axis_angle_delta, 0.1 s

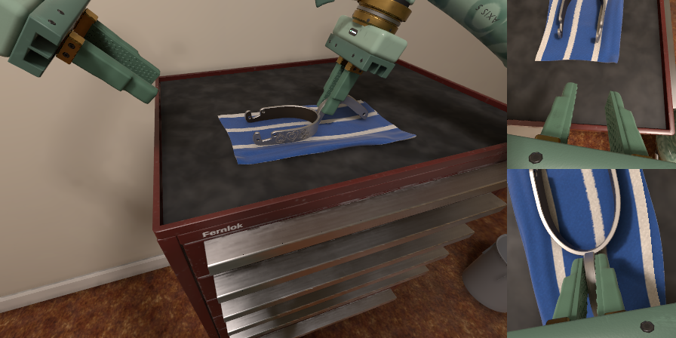R 588 -253 43, 4 33 -94, 100 -8 1, 10. L 565 17 124, 5 -66 -75, -98 11 -17, 30. Camera 277 -25 228, 70 -22 -68, -29 -96 0

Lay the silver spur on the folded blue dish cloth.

right position: 0.0 0.0 0.0; gripper: 4.5
left position: 0.0 0.0 0.0
